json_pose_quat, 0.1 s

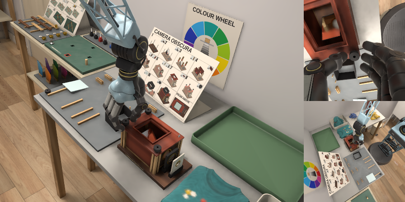R 561 -219 148, 0 0 -100, -94 33 0, 32, tips 0 -29 176, 30 27 178, 0 26 178, -30 26 178. Camera 55 -749 768, 62 52 -59, 69 -72 10
{"arm": {"position": [0.561, -0.219, 0.148], "rotation": [0.002, -0.580, 0.815, 0.001], "gripper": 0.032, "thumb": [0.000, -0.029, 0.176], "index": [0.030, 0.027, 0.178], "middle": [0.000, 0.026, 0.178], "ring": [-0.030, 0.026, 0.178]}}

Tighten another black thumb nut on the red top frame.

{"arm": {"rotation": [0.002, -0.578, 0.816, 0.001], "gripper": 0.026, "thumb": [0.000, -0.024, 0.176], "index": [0.030, 0.022, 0.178], "middle": [0.000, 0.023, 0.178], "ring": [-0.030, 0.023, 0.178]}}
